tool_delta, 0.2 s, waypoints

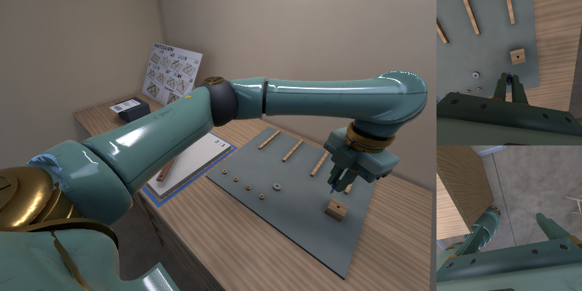R 536 214 -200, 0 100 0, 73 0 -69, 110. L 279 336 270, 1 100 0, 35 0 -94, 12. Base. Camera 1312, 0 63 77, 100 0 0

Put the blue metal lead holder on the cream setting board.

R499499500500500500500 L413447499501498500488 B500500500
